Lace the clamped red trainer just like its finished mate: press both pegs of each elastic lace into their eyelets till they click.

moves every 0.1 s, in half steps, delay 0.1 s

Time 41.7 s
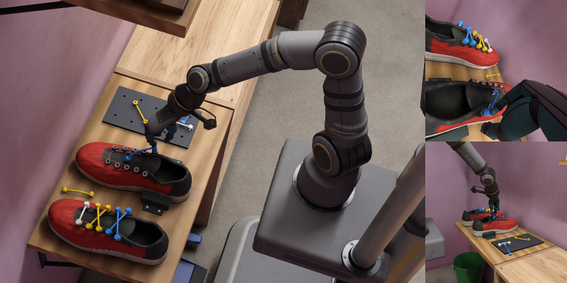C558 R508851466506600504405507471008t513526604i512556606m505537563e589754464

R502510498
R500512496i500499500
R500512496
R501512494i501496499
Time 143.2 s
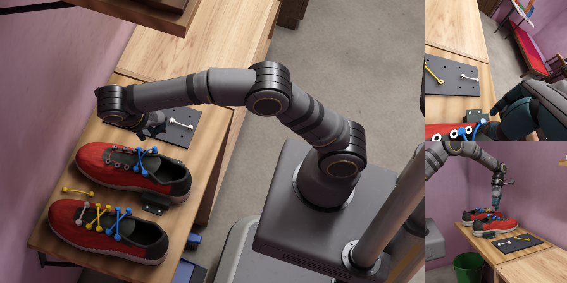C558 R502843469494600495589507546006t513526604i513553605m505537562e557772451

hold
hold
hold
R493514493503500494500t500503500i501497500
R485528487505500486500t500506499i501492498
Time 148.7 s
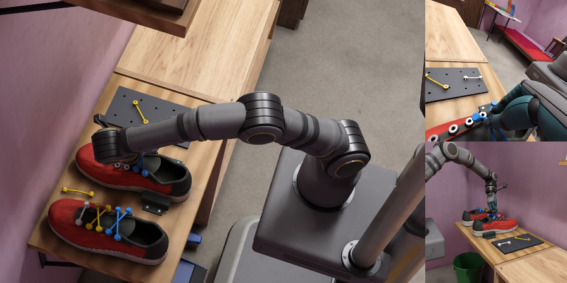C558 R498852463485595528594505534000t513533606i515545606m505537554e554777437

R496500500506536503500e482550452
R504500500508538503500e484552450
R508498503508538501500e486556453
R510500503508534501500e488556459
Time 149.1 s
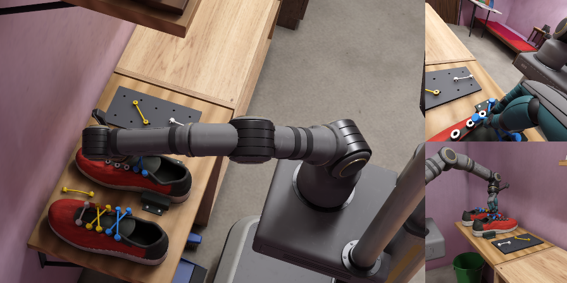C558 R498852463490594534599505514000t513534606i515545606m505537554e550785430

R510500503508530501500e491548469
R510502503506526501500e492544475
R510500503506522501500e492538481
R508500503504520500500e494540483
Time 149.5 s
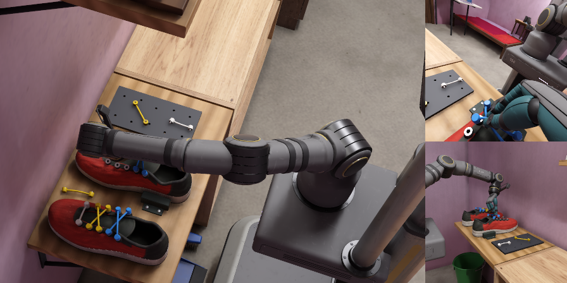C558 R500853463496592539600505496000t513534606i515545606m505537554e549794424

R506500503
hold
R502500502500502500500
hold
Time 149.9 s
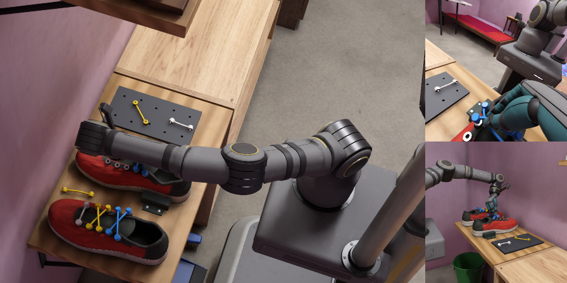C558 R501853463499591540599506489000t513534606i515545606m505537554e548798422

hold
hold
hold
R500502500
R498504498
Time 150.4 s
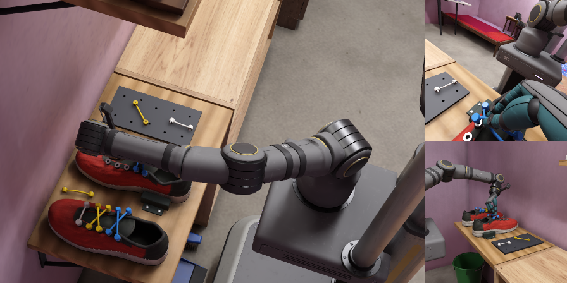C558 R501853463499591541599506489000t513534606i515545606m505537554e548799422

R500506498
R502506498
R506504499
R506502499
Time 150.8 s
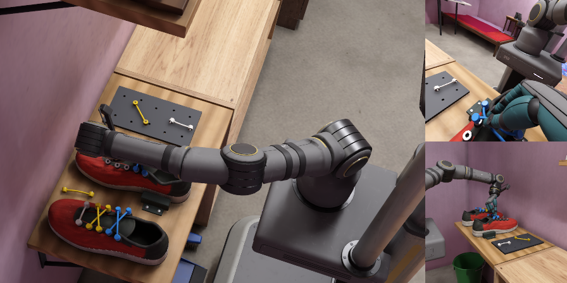C558 R501854463499591541599506489000t513534606i515545606m505537554e548799422

R508500499
R508498499
R508498499
R504498500
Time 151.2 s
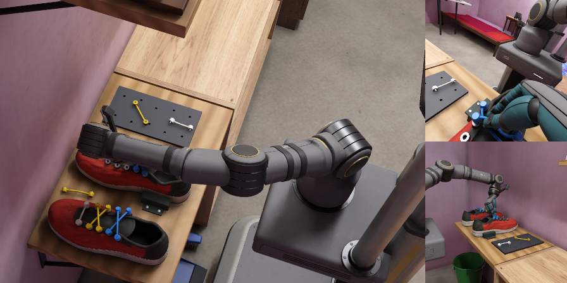C558 R502854462499591541599506489000t513534606i515545606m505537554e548798420

hold
hold
hold
hold
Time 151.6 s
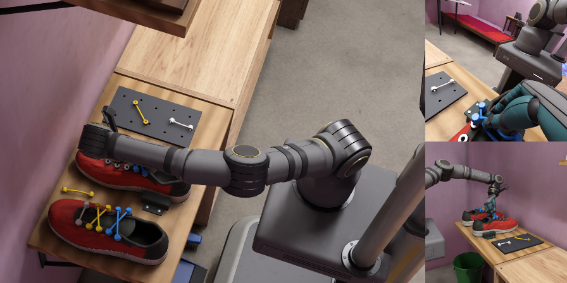C558 R503854462499591541599506489000t513534606i515545606m505537554e549798420

hold
R500494504
R497490506
R495490506
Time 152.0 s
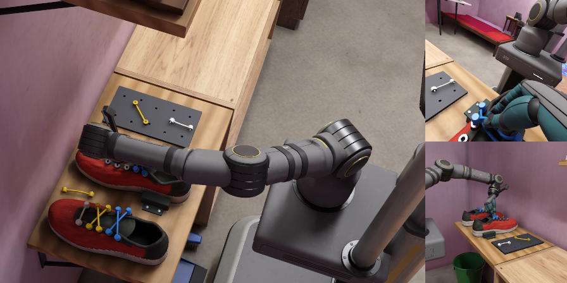C558 R503854462499591541599506489000t513534606i515545606m505537554e549798420

R496496504
R498504500
R500508500
R500508500
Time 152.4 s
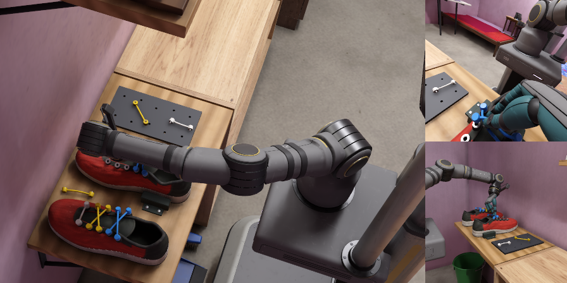C558 R502853463499591541599506489000t513534606i515545606m505537554e548798421

hold
hold
hold
hold
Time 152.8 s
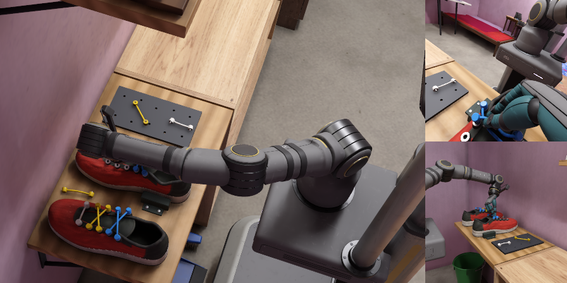C558 R502854463499591541599506489000t513534606i515545606m505537554e548799421

hold
hold
hold
R500492504
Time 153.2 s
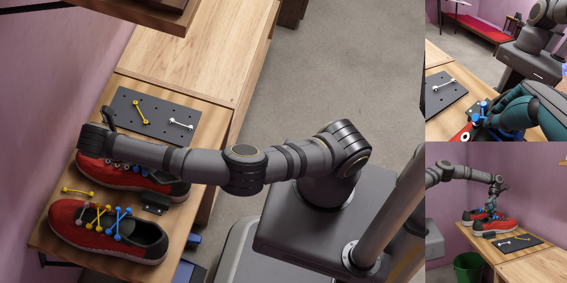C558 R502854463499591541599506489000t513534606i515545606m505537554e548799421

R499486506
R495484506
R494490503
R494494503
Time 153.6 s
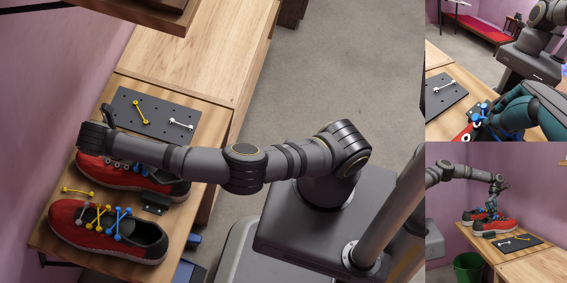C558 R502852463499591540599506489000t513534606i515545606m505537554e548798421

hold
hold
hold
hold
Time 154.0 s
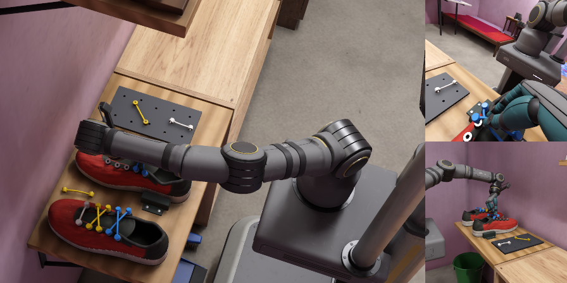C558 R501852463499591541599506489000t513534606i515545606m505537554e548798422

R500504500
R502510500
R502512500
R502512498
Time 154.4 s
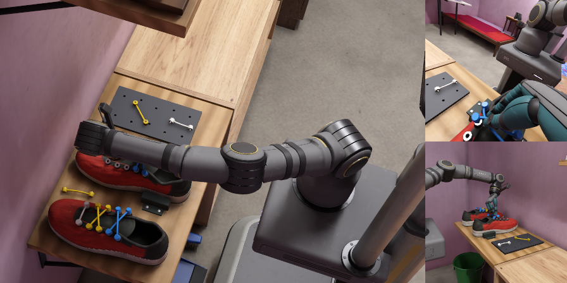C558 R501853463499591541599506489000t513534606i515545606m505537554e548799422

R504506498
R506502497
R510500499e505500486
R510498499
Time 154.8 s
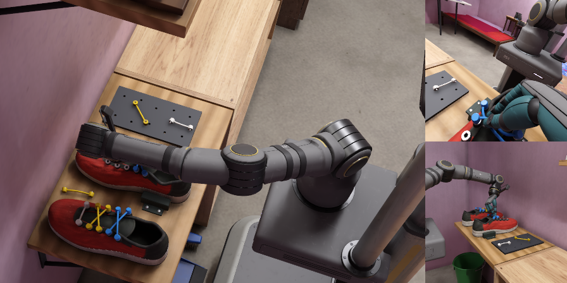C558 R502854463499591541599506489000t513534606i515545606m505537554e548799421

hold
hold
hold
hold
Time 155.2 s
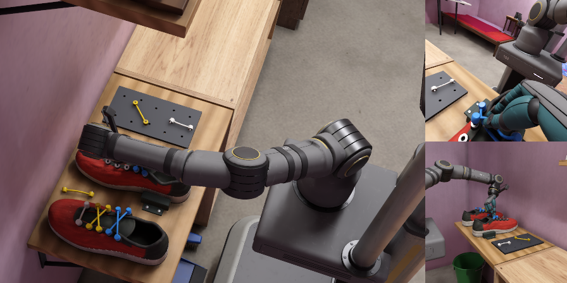C558 R503854462499591541599506489000t513534606i515545606m505537554e549799419

hold
Rt500511497i501490497
R502500500t500504498i500496498m500500503
Rt500495499i499504499m500500505
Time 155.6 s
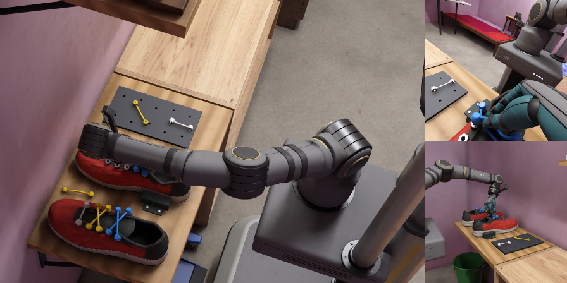C558 R503854462499591541599506489000t513534606i515545606m505537554e549799420

Rt500492498i498510500m500500505
Rt500492498i498510499m500500505
Ri499507499m500500502
Rt500497500i500502500m500500502
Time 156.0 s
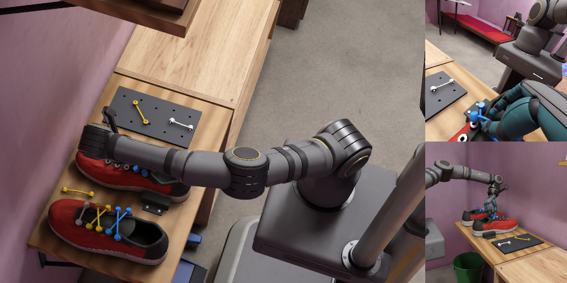C558 R503854462499591541599506489006t513527604i513553605m505537560e549799419

hold
R502496502t500501500i500499500m500500501
R500492502t500501500m500500501
R502486502498496502500
R502480504496486504500
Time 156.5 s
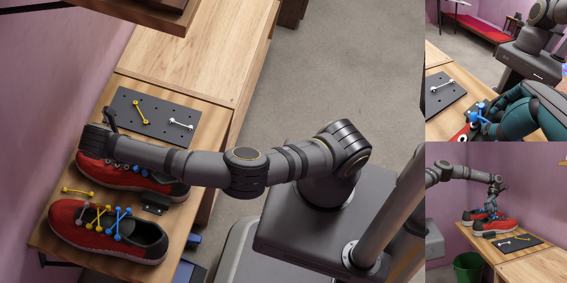C558 R503854462499591541599506489007t513525604i513553605m505537562e549798419

R505478507487466511500
R509480509476442518500
R513486513466422523500
R513492515458412524500
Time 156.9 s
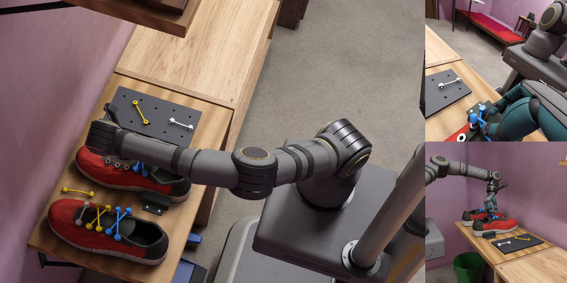C558 R503851463488593534599511504007t513525604i513553605m505537562e553792416

R510496519454408520500
R508496521452408516500
R506498519453416510500
R505498516459428504500
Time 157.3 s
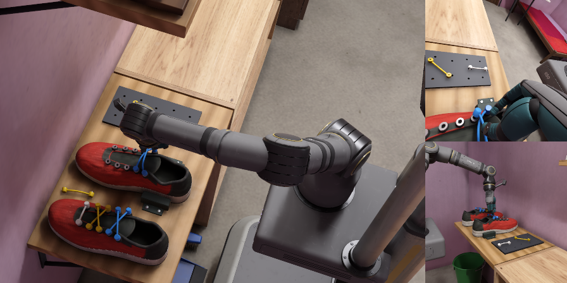C558 R503851465468595497583529548007t513525604i513553605m505537562e565775416

R503498512470448501500
R501498508484470501500
hold
hold
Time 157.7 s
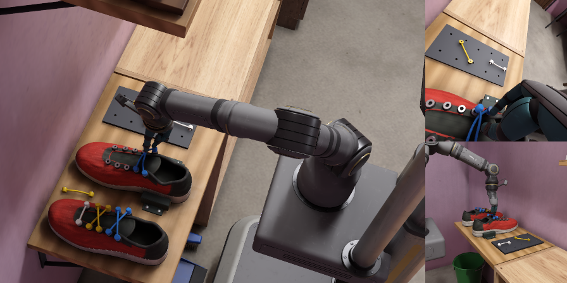C558 R503851466472591468562542566007t513525604i513553605m505537562e567768425

hold
R489502515500500498500
R480504524502500496500
R478510522
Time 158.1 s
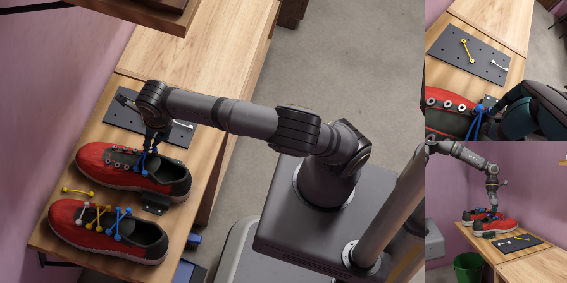C558 R503851466473590467561543567007t513525604i513553605m505537562e567768425

R485512511
R490512499504500496500
R491508493509500493500
R487506491511500489500
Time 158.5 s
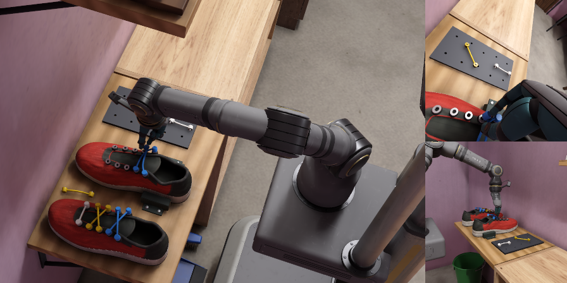C558 R500852468475591468562540567007t513525604i513553605m505537562e563771426

R487502491513500489500
R489504493511500491500
R492506495
hold
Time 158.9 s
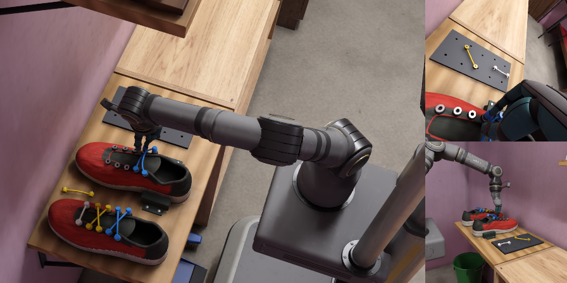C558 R498853468480595474564533570007t513525604i513554605m505537562e560775423

hold
R500500502i499502501
R500494504
Ri499504502
